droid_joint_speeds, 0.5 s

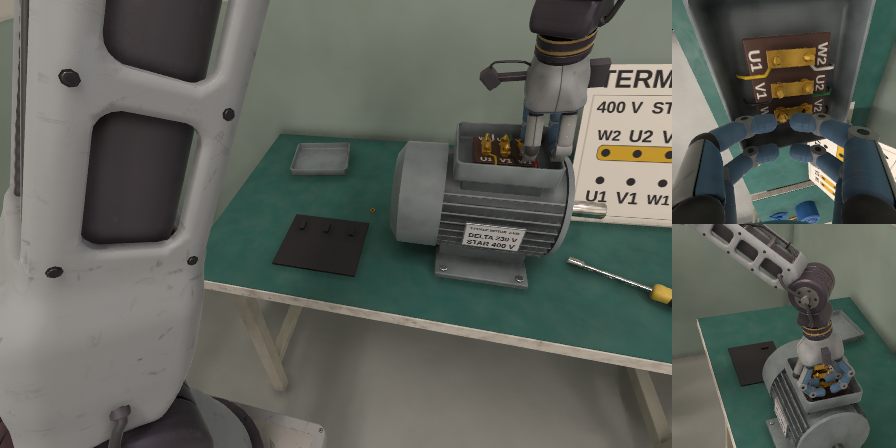R joints 37 24 94 -1 49 -32, 805 -374 232, 18 -15 -97, 98 -5 19, 12, tips 18 -14 131, 18 14 130, -18 13 130, -18 -13 130. Torso joints 305. Base. Camera 275 -214 535, 70 24 -68, 25 -96 -7

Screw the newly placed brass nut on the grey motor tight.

[-0.01, 0.10, -0.17, 0.04, 0.21, -1.04, 0.90, 0.000, 0.000, 0.000, 0.000, 0.000, 0.000, 0.000, 0.000, 0.000, 0.000, 0.000, 0.000, 0.000, 0.000, 0.000, 0.000]
